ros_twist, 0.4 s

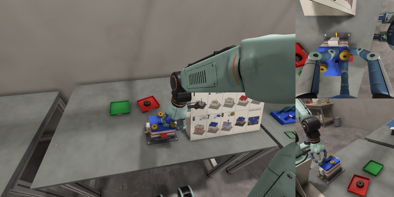R 336 -16 127, -1 0 -100, -80 60 1, 35, tips 0 -26 147, 22 13 146, -22 12 146. Base. Camera 56 188 619, 69 -19 -70, -27 -96 0

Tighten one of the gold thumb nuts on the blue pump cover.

twist: {linear: {x: 0.002, y: -0.003, z: 0.000}, angular: {x: 0.00, y: 0.00, z: -0.02}}
gripper: {position: 0.025}
thumb: {thumb_x: 0.000, thumb_y: 0.017, thumb_z: 0.000}
index: {index_x: -0.009, index_y: -0.007, index_z: -0.001}
middle: {middle_x: 0.011, middle_y: -0.006, middle_z: 0.000}
cmd_vel: {linear: {x: 0.000, y: 0.000}, angular: {z: 0.000}}
